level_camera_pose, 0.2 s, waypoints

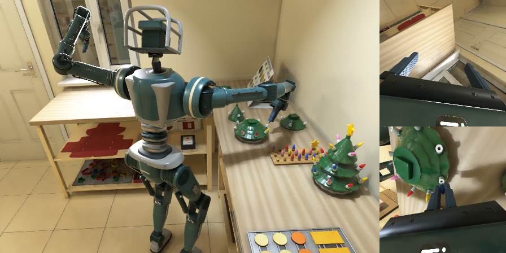R 443 731 1277, -38 91 -15, 74 40 55, 11. L -663 297 1490, -51 77 39, -66 -64 40, 110. Base. Camera 835, -2 51 86, 100 5 0
R611683569462591485574540555011 L334574623449577539434436540110 B500500500

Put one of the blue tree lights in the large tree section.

R609685569462592486574539554008 B500500501
